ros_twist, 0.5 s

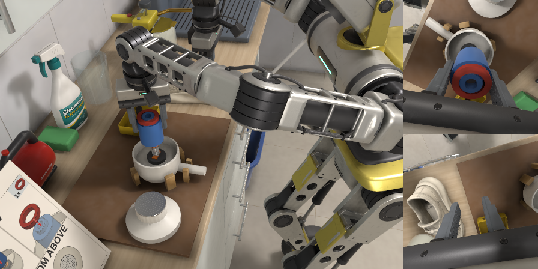R 365 -143 197, 1 1 -100, 39 92 1, 36. L 527 25 179, 0 0 -100, 100 0 0, 55. Base. Camera 473 767 808, -6 -73 -68, -99 13 -5

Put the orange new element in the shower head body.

right_twist: {linear: {x: -0.035, y: -0.034, z: 0.006}, angular: {x: 0.00, y: 0.00, z: 0.00}}
right_gripper: {position: 0.036}
left_twist: {linear: {x: -0.005, y: -0.017, z: -0.091}, angular: {x: 0.00, y: 0.00, z: 0.00}}
left_gripper: {position: 0.041}
cmd_vel: {linear: {x: 0.000, y: 0.000}, angular: {z: 0.000}}
